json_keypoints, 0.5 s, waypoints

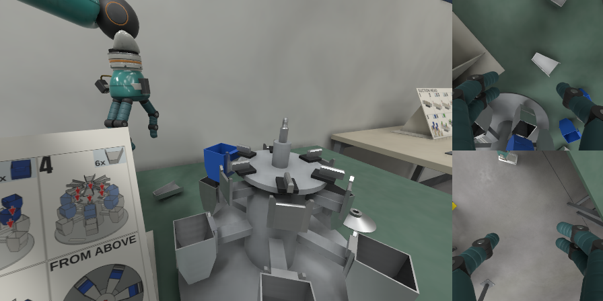R 298 -409 389, -1 0 -100, 97 26 -1, 76, tips 0 -47 145, 12 46 147, -12 46 146. L 412 417 211, 1 1 -100, 96 29 1, 76, tips 0 47 145, 12 -46 147, -12 -46 146. Base. Head 30 21. Camera 188 47 323, 81 47 -36, 50 -87 0
{"right": {"points": [298.9, -408.9, 508.7, 251.5, -421.2, 389.1, 344.2, -396.7, 388.3], "thumb": [0.0, -47.1, 145.2], "index": [11.5, 45.9, 146.6], "middle": [-11.5, 45.9, 146.4]}, "left": {"points": [411.6, 415.9, 331.1, 458.2, 430.6, 211.4, 366.4, 403.0, 210.7], "thumb": [0.0, 47.4, 145.4], "index": [11.5, -45.6, 146.8], "middle": [-11.5, -45.6, 146.5]}, "base": [0.0, 0.0, 0.000], "head": [0.525, 0.367]}

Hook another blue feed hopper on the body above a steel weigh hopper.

{"right": {"points": [299.3, -408.9, 508.4, 251.7, -421.3, 388.9, 344.7, -396.7, 388.0], "thumb": [0.0, -47.4, 145.2], "index": [11.5, 45.5, 146.5], "middle": [-11.5, 46.2, 146.4]}, "left": {"points": [349.6, 593.9, 265.2, 382.8, 629.8, 145.6, 315.8, 561.1, 144.9], "thumb": [0.0, 47.6, 145.4], "index": [11.5, -46.0, 146.8], "middle": [-11.5, -46.0, 146.4]}, "base": [0.1, -0.1, 0.000]}
